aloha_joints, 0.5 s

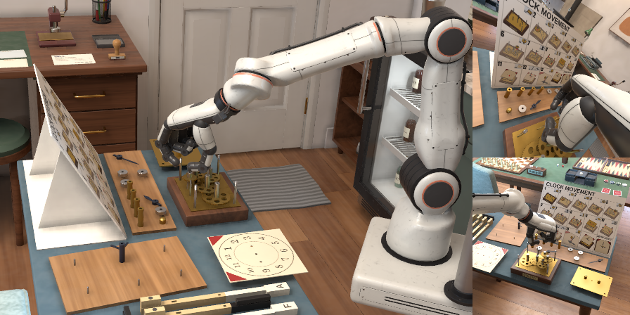R joints -23 -1 112 -45 44 42, 608 169 104, 6 -1 -100, 99 -15 6, 8, tips 24 46 155, 25 88 157, 9 62 105, -14 57 94, -30 56 85. Torso joints 345. Base. Camera 71 1614 913, 25 -86 -45, -95 -31 7
[-0.401, -0.009, 1.951, -0.784, 0.767, 0.727, 0.06, 0.024, 0.046, 0.155, 0.025, 0.088, 0.157, 0.009, 0.062, 0.105, -0.014, 0.057, 0.094, -0.030, 0.056, 0.085, 0.345, 0.000, 0.000, 0.000]

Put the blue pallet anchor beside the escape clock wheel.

[-0.488, 0.075, 1.848, -0.696, 0.741, 0.548, 0.06, 0.024, 0.046, 0.155, 0.025, 0.087, 0.157, 0.009, 0.062, 0.105, -0.014, 0.057, 0.094, -0.030, 0.056, 0.085, 0.345, 0.000, 0.000, 0.000]
